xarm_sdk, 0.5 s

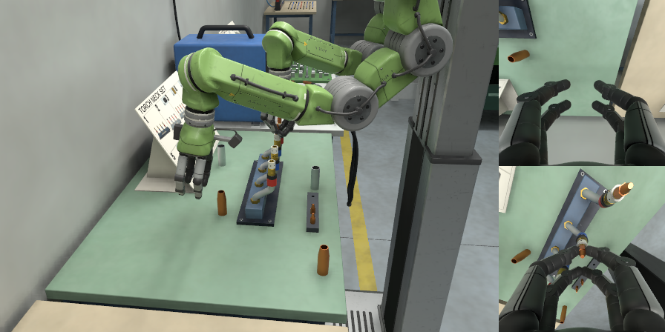R 306 -53 187, 0 0 -100, -84 -54 0, 6, tips 19 -10 146, 18 12 146, -18 5 146, -18 -6 146. L 470 305 199, 17 0 -99, 0 100 0, 34, tips 18 25 147, 18 -25 146, -18 -25 146, -18 25 146. Base. Camera 230 1089 652, 13 -88 -45, -99 -13 -3
right.set_servo_cartesian([306.5, -53.0, 186.7, 179.8, -0.1, -57.4])
right.set_gripper_position(37)
right.move_thumb(18.8, -9.7, 146.1)
right.move_index(18.4, 11.9, 145.9)
right.move_middle(-18.4, 4.6, 145.6)
right.move_ring(-18.4, -5.5, 145.7)
left.set_servo_cartesian([469.6, 305.5, 199.4, -179.8, 9.6, 179.9])
left.set_gripper_position(232)
left.move_thumb(18.4, 25.2, 146.6)
left.move_index(18.4, -25.2, 146.3)
left.move_middle(-18.4, -25.0, 146.3)
left.move_ring(-18.4, 24.8, 146.4)
base.move(0.0, 0.0, 0.0)

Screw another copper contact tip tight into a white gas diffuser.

right.set_servo_cartesian([315.8, -50.8, 187.2, 179.8, -0.2, -87.0])
right.set_gripper_position(0)
right.move_thumb(18.9, 6.0, 138.5)
right.move_index(18.4, -11.7, 134.1)
right.move_middle(-18.4, -17.9, 133.0)
right.move_ring(-18.4, 16.2, 133.1)
left.set_servo_cartesian([469.4, 305.4, 199.5, -179.8, 9.6, 179.8])
left.move_thumb(18.3, 25.5, 146.5)
left.move_index(18.4, -25.1, 146.3)
left.move_middle(-18.4, -24.2, 146.2)
left.move_ring(-18.4, 24.3, 146.3)
base.move(0.0, -0.2, 0.0)
